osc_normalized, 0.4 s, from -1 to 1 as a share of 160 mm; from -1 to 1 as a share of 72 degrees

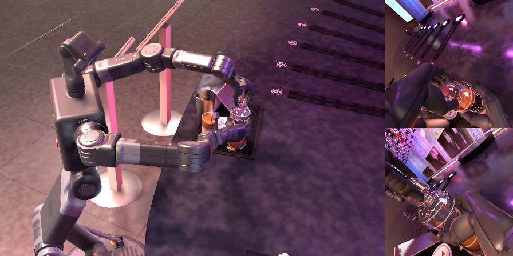R 638 -32 1117, 48 86 -19, 87 -49 0, 64, tips 15 9 124, 21 88 125, 4 88 125, -12 89 122, -27 87 109. L 639 -39 1215, 2 1 -100, -96 -29 -3, 40, tips 16 -20 124, 22 -74 125, 4 -75 125, -12 -70 122, -28 -72 109. Camera -56 -1394 2239, 27 75 -61, 95 -31 3

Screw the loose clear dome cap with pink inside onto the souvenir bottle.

[0.000, 0.003, 0.000, 0.000, 0.000, 0.000, -0.03, 0.000, 0.000, 0.000, 0.000, 0.000, 0.000, 0.000, 0.000, 0.000, 0.000, 0.000, 0.000, 0.000, 0.000, 0.000, -0.011, 0.002, 0.000, -0.001, 0.002, -0.476, 0.47, 0.000, 0.000, 0.000, 0.000, 0.000, 0.000, 0.000, 0.000, 0.000, 0.000, 0.000, 0.000, 0.000, 0.000, 0.000]
